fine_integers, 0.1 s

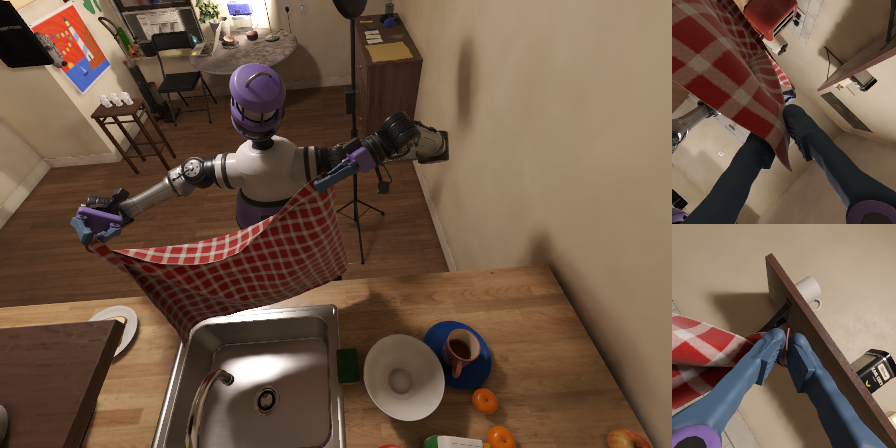R 514 -283 518, 79 49 37, 11 -71 70, 1. L 432 206 540, 36 -88 -31, 83 14 54, 2. Camera 925 241 1004, -63 -1 -78, 6 100 -6
51373,-28330,51812,12524,10579,23887,106,43188,20613,53973,14887,11945,-3959,177

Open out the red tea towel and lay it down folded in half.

50970,-28905,51968,16323,10224,24573,0,43171,20616,53990,14889,11935,-3960,0
